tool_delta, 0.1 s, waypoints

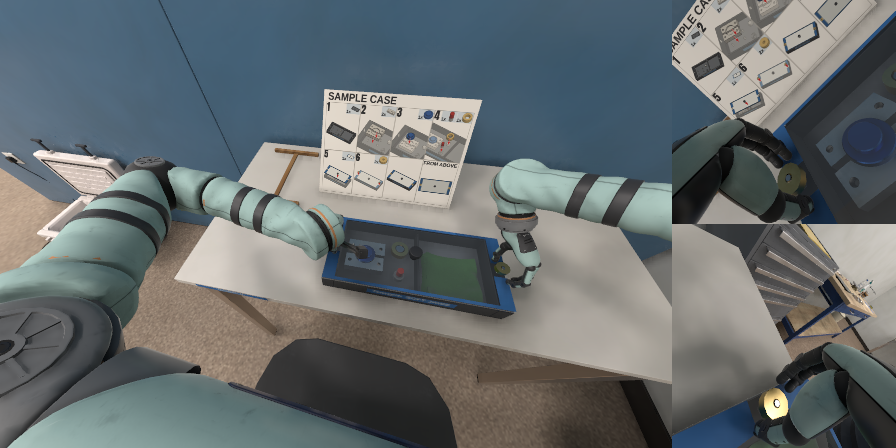R 371 475 219, -1 100 0, 29 0 -96, 41, tips 13 13 105, 18 67 106, 3 67 105. L -10 476 299, 1 100 0, -14 0 -99, 41, tips 13 -13 104, 18 -66 105, 3 -67 105. Base. Head 14 49. Camera 1400, -2 80 59, 100 2 0

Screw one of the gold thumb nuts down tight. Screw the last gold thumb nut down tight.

R500500500500500496500t500499500i500499500m500500500 L500500500500499496501t500501500i500500500m500500500 B500501500 E498500
